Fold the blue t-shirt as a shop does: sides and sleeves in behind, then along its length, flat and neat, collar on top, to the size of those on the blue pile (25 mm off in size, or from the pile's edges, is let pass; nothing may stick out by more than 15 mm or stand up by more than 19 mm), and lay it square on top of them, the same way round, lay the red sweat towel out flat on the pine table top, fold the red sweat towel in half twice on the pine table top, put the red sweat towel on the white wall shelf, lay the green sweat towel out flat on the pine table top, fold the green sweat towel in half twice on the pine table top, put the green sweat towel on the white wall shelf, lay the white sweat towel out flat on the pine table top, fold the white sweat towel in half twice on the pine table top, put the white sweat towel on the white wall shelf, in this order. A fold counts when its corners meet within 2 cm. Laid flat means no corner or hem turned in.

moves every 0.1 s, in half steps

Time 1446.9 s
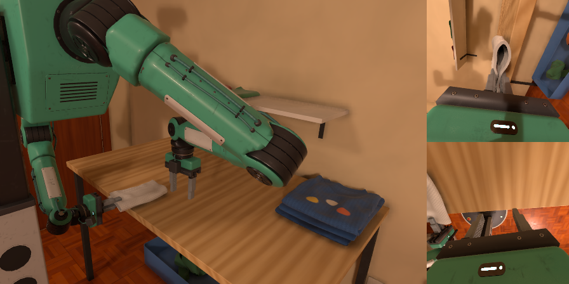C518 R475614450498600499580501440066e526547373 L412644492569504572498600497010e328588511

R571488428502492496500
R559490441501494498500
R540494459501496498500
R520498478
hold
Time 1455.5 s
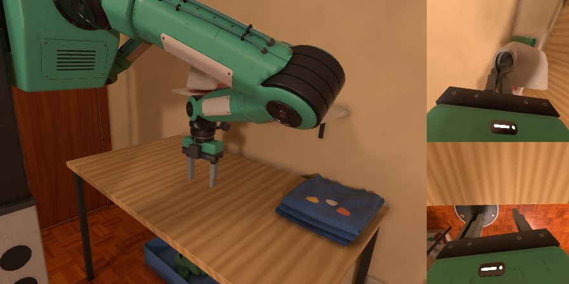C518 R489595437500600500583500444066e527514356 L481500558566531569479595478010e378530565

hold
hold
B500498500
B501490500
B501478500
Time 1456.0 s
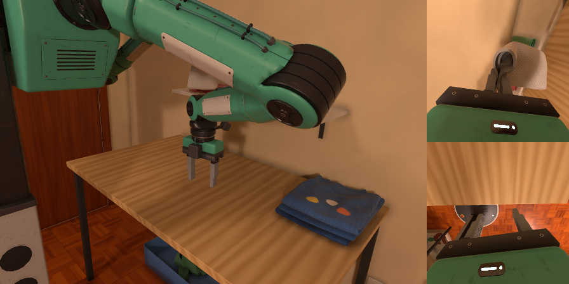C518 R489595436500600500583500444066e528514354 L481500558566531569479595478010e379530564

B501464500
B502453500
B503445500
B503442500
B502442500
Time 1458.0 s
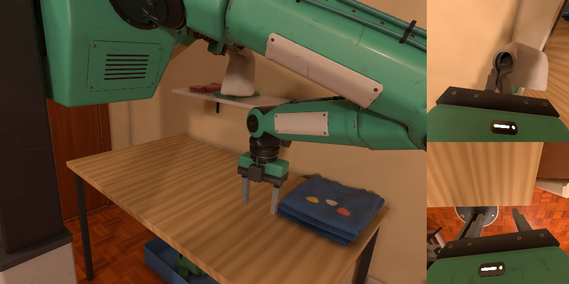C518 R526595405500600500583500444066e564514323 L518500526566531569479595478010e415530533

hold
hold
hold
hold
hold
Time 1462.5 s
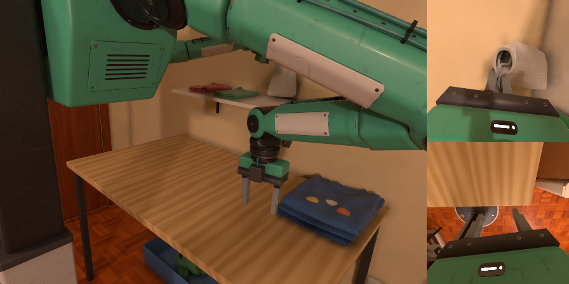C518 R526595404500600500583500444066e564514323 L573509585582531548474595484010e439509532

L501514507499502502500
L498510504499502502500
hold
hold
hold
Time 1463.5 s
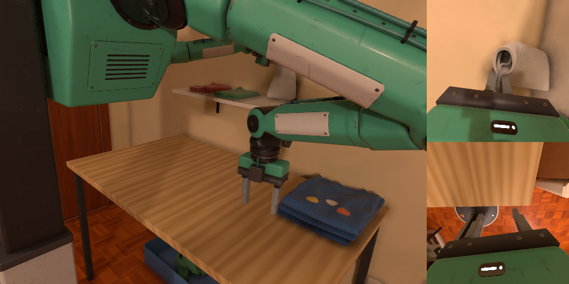C518 R526595404500600500583500444066e564514323 L574511586583531547473595484010e440509532

hold
hold
hold
L495506496
L492514494
L487520490
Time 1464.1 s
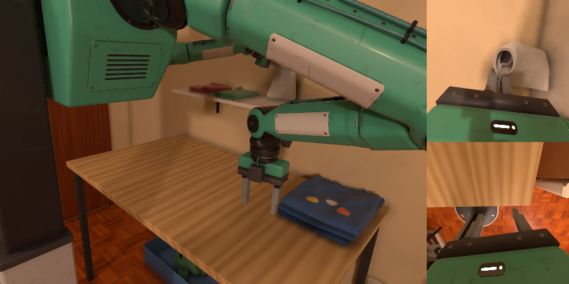C518 R526595404500600500583500444066e564514323 L574513585583531547473595484010e440510532

L484524487500498500500
L481526483500496500500
L480518480501494498500
L477516477503494499500
L475514476503494499500
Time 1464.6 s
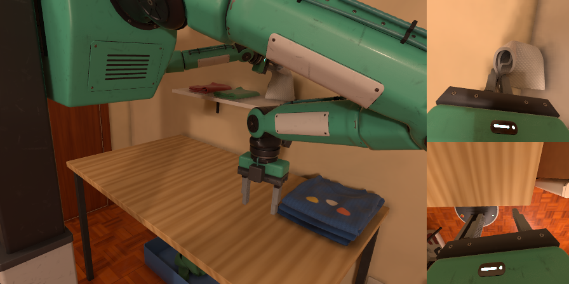C518 R526595404500600500583500444066e564514323 L570519581581530550474595484010e435518531

L474512475500494500500
L474512475500494500500
L474514475501494498500
L475516476501494498500
L477518477
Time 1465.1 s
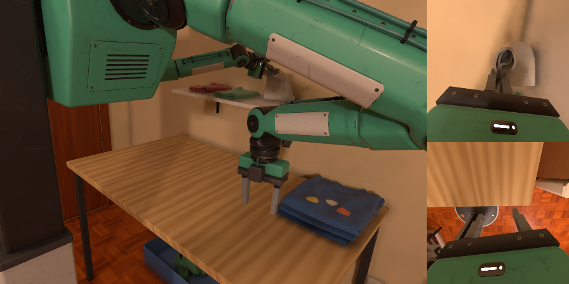C518 R526595404500600500583500444066e564514323 L563524574578529555476596483010e430527529

L478518480503496499500
L477518479503494499500
L477518479500494500500
L481514483500496500500
L487510490501496498500
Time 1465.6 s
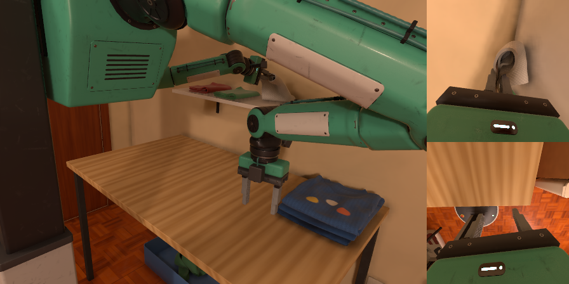C518 R526595404500600500583500444066e564514323 L558529569576528559478596483010e426534526

L492506494
hold
hold
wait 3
L495500498
L492506494500498500500
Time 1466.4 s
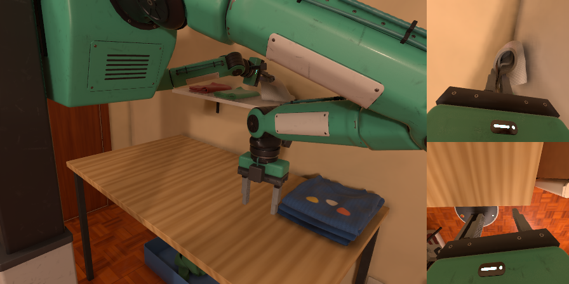C518 R526595404500600500583500444066e564514323 L558530568575528560478596483010e425535525

L487512490501496498500
L484514487501496498500e492514492
L485516485503496499500e492514492
L484516487503496497500
L484518487502496496500
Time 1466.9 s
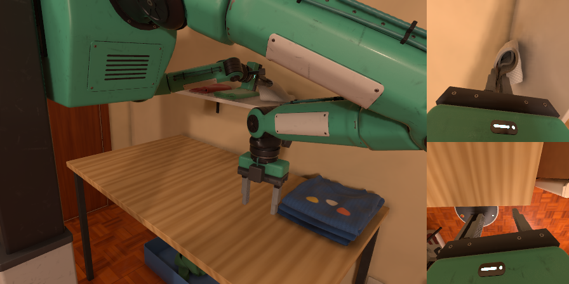C518 R526595404500600500583500444066e564514323 L554535565574526563480597484010e423540523

L484516487501494498500
L484516487501494498500
L486518487501496498500
L486516487503496497500
L484518487503496497500
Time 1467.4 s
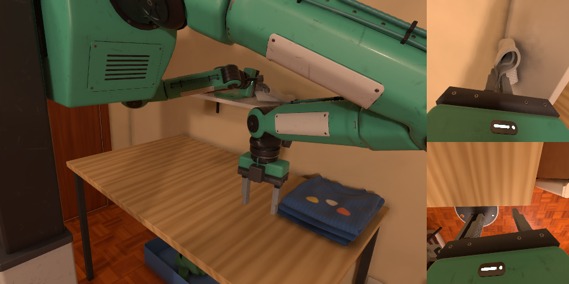C518 R526595404500600500583500444066e564514323 L551540562571524566483597484010e420545519

L484518487502496496500
L486518487502496496500
L486518487503496499500
L488520488503496499500
L487520490501496498500
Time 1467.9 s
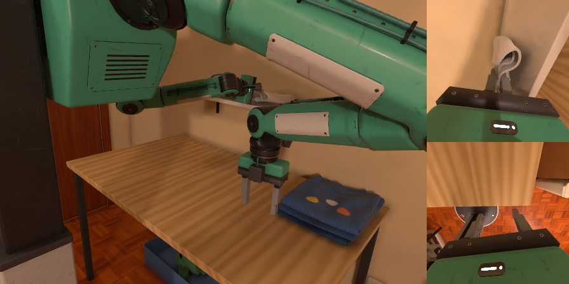C518 R526595404500600500583500444066e564514323 L548546558569521569485598485010e418550514

L489520491501496498500
L490516493
L493510497500498500500
L495504498
hold
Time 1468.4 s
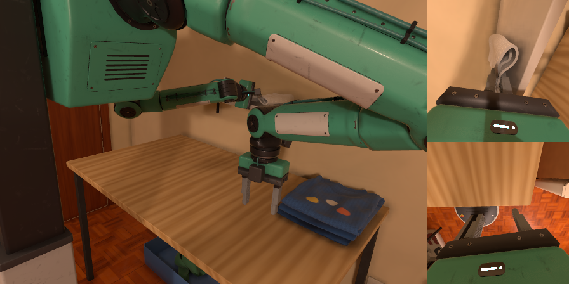C518 R526595404500600500583500444066e564514323 L547550557567521571485598485010e417553512

hold
L496498500
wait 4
L497498501
hold
hold
hold
L495496498
L493498497500498500500
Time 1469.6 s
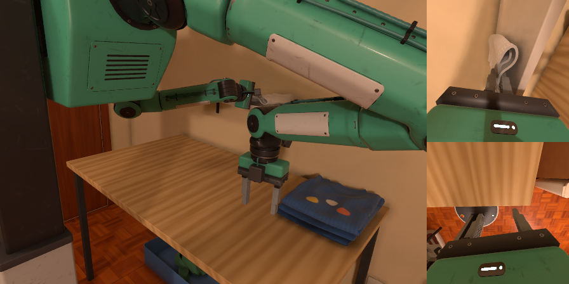C518 R526595404500600500583500444066e564514323 L546550557567521571485598485010e417553512

L491500496500494500500
L492500494501494498500
L492500494501494498500
L492502494500494500500
L493504495498494499500
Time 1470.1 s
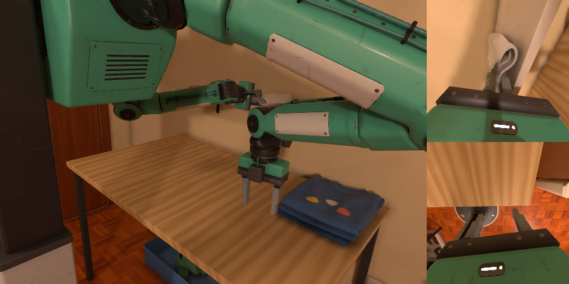C518 R526595404500600500583500444066e564514323 L545551555563521574486598484010e418554510

hold
L496500500
hold
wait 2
L496496500500498500517
L496494500
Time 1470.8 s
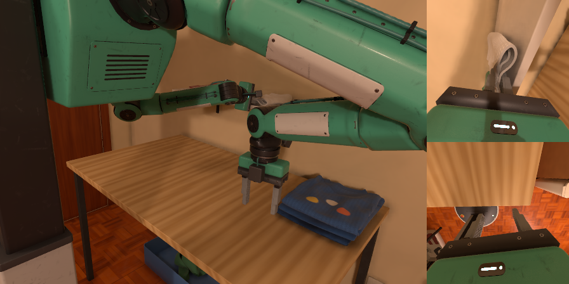C518 R526595404500600500583500444066e564514323 L545551555562521575487598484020e418555509

L496494498500500500500
L496498498
hold
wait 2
L493498495
L491498492
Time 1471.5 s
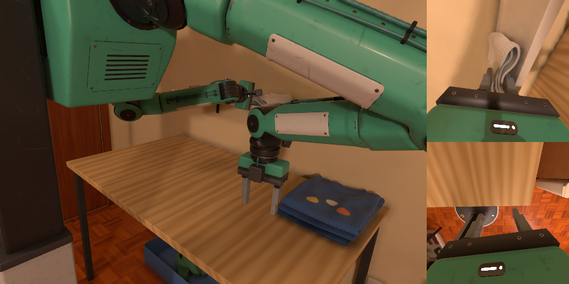C518 R526595404500600500583500444066e564514323 L545550555562521575487598484026e418555509

L486498487
L483498484
L481498483
L481498483
L484498482
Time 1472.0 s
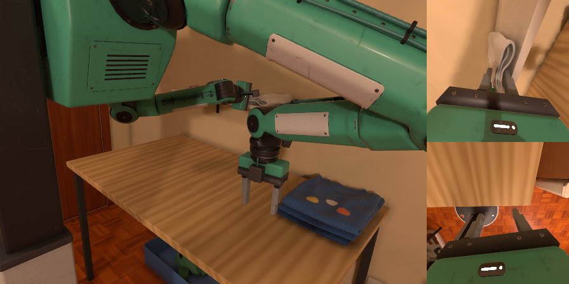C518 R526595404500600500583500444066e564514323 L541550551562521575486598484027e415557508

L484496482
L484496482
L483496484
L483496484
L481496483
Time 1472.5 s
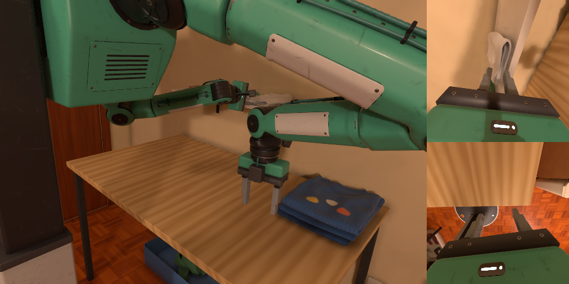C518 R526595404500600500583500444066e564514323 L537550546562521575486598484027e412559506

L482496481
L483496484
L483494484e490500502
L483494484
L486496487
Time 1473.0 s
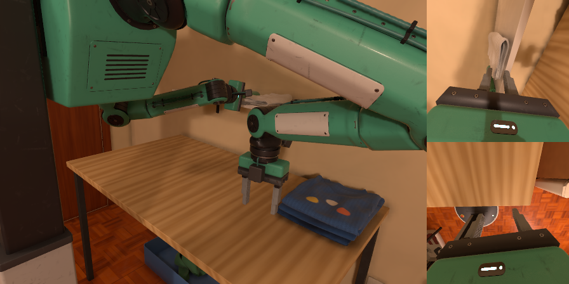C518 R526595404500600500583500444066e564514323 L533549541562521575486598484027e408560506

L490498489
hold
hold
hold
hold
L498484504502504505507
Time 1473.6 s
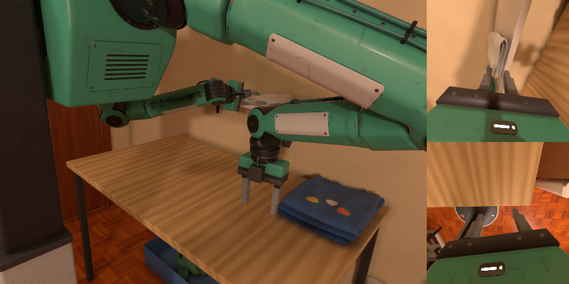C518 R526595404500600500583500444066e564514323 L532549540562521575486598484027e408560505

L499470506504506515500
L502456512509510526500
L502450516511512531500
L505454519512514533500
L506466520512514533500
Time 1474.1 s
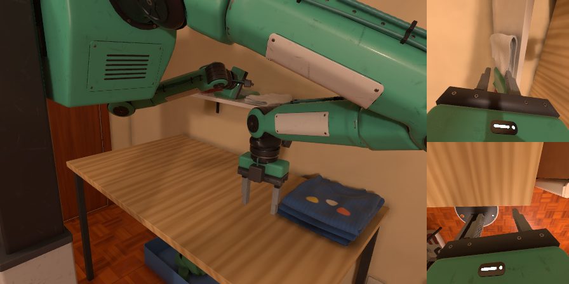C518 R526595405500600500583500444066e564514323 L534538543563530571463593494034e411551516

L509472524512516532500
L510474526512516532500
L511478529510516533500
L514480532510516533500
L515484535512518532500
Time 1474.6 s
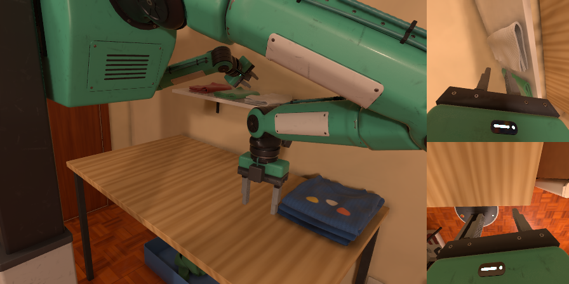C518 R526595404500600500583500444066e564514323 L538532551562542566437577512034e415537528

L516488533512518532500
L515492535512518532500
L517496536511518531500
L521500537511520529500
L524500539510522528500
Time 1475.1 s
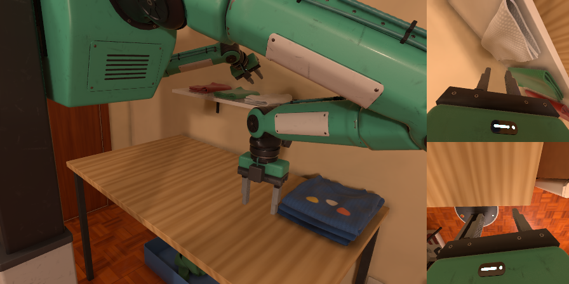C518 R526595404500600500583500444066e564514323 L544531561560552561421552532034e420524535

L525502542510524528500
L527502544510524528500
L528504547509524530500
L529502548509524530500
L530504546510524528500
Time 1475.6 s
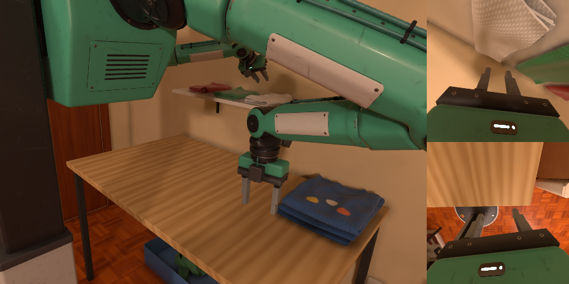C518 R526595405500600500583500444066e564514323 L553533573556564553420526554034e430511537

L528504547509522526500
L528508547506518522500
L528512545502514516500
L530522546499510513500
L528530545499506508500
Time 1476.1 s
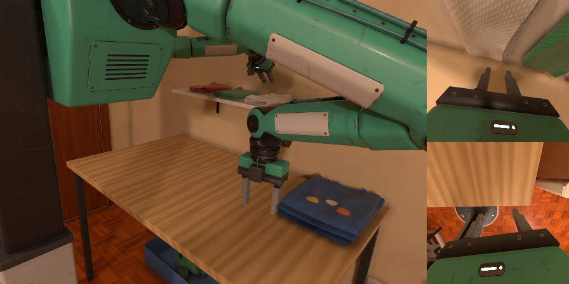C518 R526595404500600500583500444066e564514323 L562536587551572547426509567034e445501531

L522528536498502505500
L513522525498502504500
L504510511
hold
hold
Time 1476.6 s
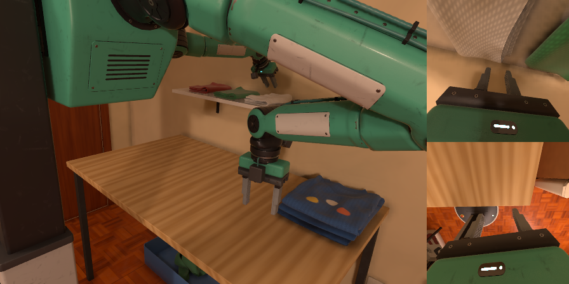C518 R526595404500600500583500444066e564514323 L567541593550574545428507569034e457497523

hold
hold
hold
L495498496
L494498493
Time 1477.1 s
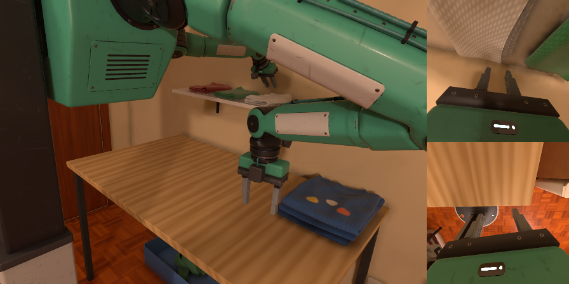C518 R526595404500600500583500444066e564514323 L567542592550574545427507568034e457498523

hold
hold
hold
hold
L496502498
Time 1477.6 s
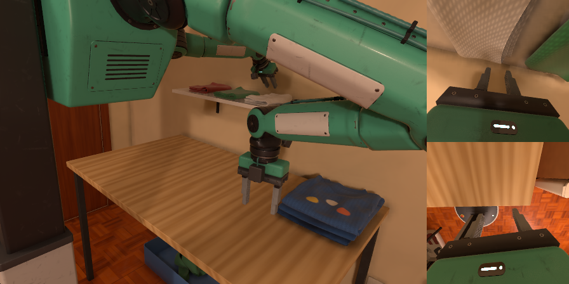C518 R526595404500600500583500444066e564514323 L567542592550574545427507568034e456498523

L497506501
L498512504
L498514504
L498514499
L496512498
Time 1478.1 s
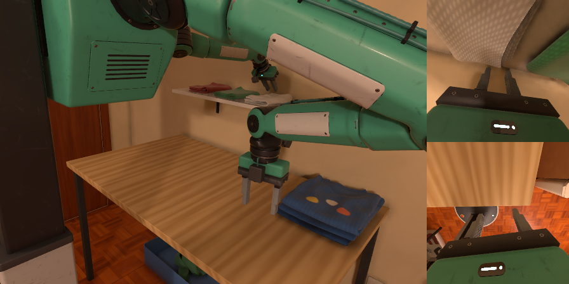C518 R526595404500600500583500444066e564514323 L568546593550574545427507568034e462497518

L493512497
L490508498
L491508496e530488472
L491506496e531482468
L491504492e513498486
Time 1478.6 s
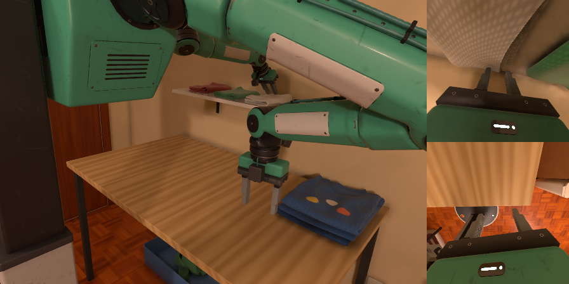C518 R526595405500600500583500444066e564514323 L568550594550574545427507568034e468494512

L490498493e493512510
Le491514511
L488498497
hold
hold
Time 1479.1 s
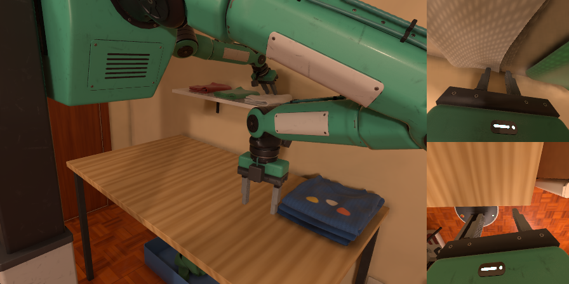C518 R526595405500600500583500444066e564514323 L568550594550574545427507568034e466496514

hold
hold
hold
L492496492500500500492e512488488
L497496488e515490487
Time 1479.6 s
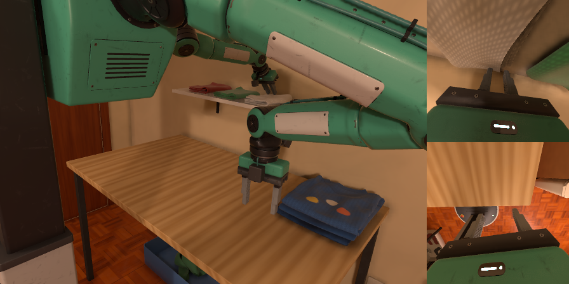C518 R526595405500600500583500444066e564514323 L568550593549574545427507568026e467495513

L498496484500500500494e516488483
L494496489e517484481
Le513488486
hold
hold
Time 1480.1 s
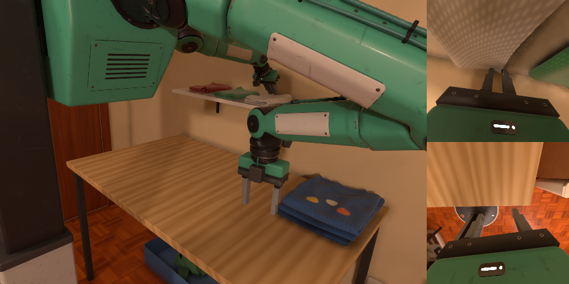C518 R526595404500600500583500444066e564514323 L569550592549574545427507568019e471492509

hold
hold
L492496494500500500492e488514512
L494496493e478522521
L492498492500500500497e482518516
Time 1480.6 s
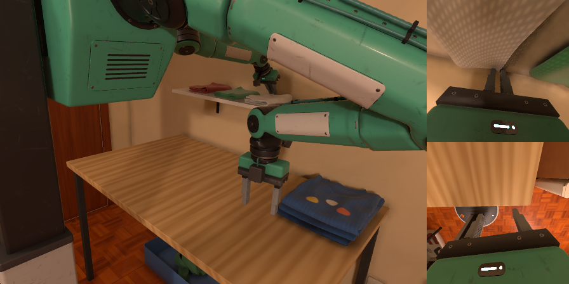C518 R526595404500600500583500444066e564514323 L570550592549575545427507568007e468494511

Le491508505
L492494494501500498503
L492496492e503504499
Le510498491
hold
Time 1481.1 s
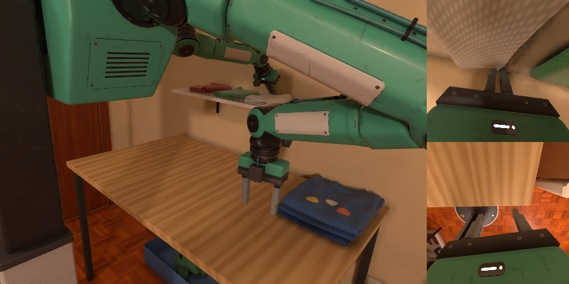C518 R526595404500600500583500444066e564514323 L570550592549574545427507568010e467495512

hold
hold
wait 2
L492496494500500500496
L492496492
L492496492500500500497
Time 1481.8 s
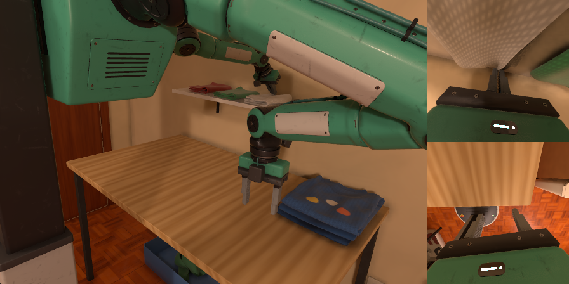C518 R526595404500600500583500444066e564514323 L570550591549574545427507568002e468494511

Le508494492
hold
hold
hold
L489494495e493512510
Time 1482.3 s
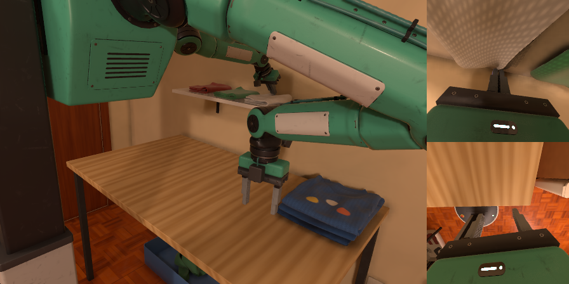C518 R526595404500600500583500444066e564514323 L570549591549574545427506568002e469493510

L489492495e481520522
L488490497e476518525
L486490496
L486486496
L489486495
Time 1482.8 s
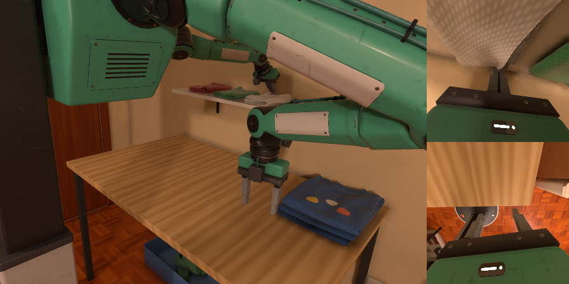C518 R526595405500600500583500444066e564514323 L569547591549574545427507568002e462498517

L492488494
L491490496
hold
hold
hold
hold
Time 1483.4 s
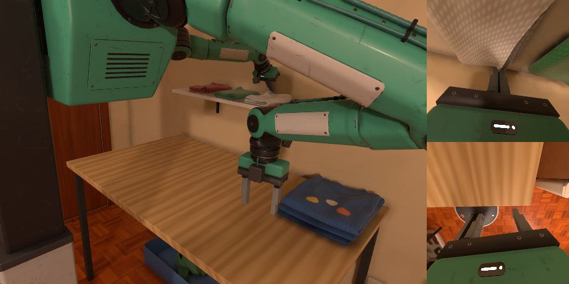C518 R526595404500600500583500444066e564514323 L569546591549574545427507568002e461499519

hold
L491494496
hold
hold
hold
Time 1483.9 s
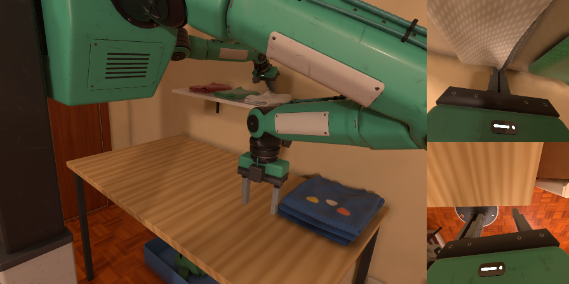C518 R526595404500600500583500444066e564514323 L568546591549574545427507568002e460499520

hold
L492496499
L487496499
L485496500
L484496502
L487496501498500499500
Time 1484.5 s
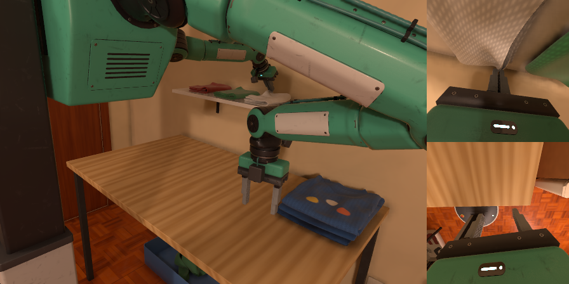C518 R526595405500600500583500444066e564514323 L567546591549574545427507568002e457500522

L489498500
L492500499
L492502499
L492504499
L492506499
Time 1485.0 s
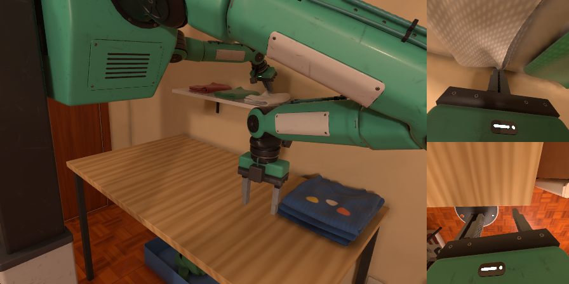C518 R526595404500600500583500444066e564514323 L566547592549575545427507568002e456501522

L492506499
L492506499
hold
hold
hold
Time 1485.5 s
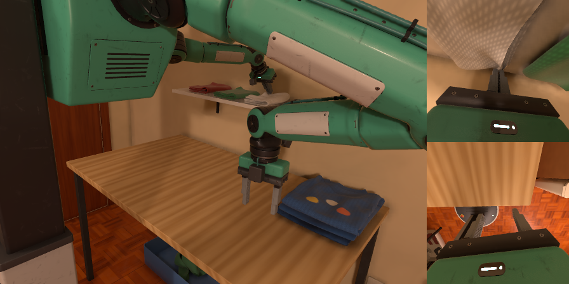C518 R526595404500600500583500444066e564514323 L565548592549575545427507568002e456502522

L490498502500500500524
L486500507
L484500506
L485496504
L490488502
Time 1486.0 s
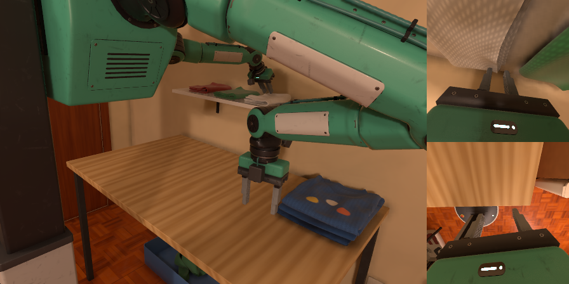C518 R526595405500600500583500444066e564514323 L563548594549575545427507568026e454503523

L494482499
L493476495
L490470493
L488464493
L486462492
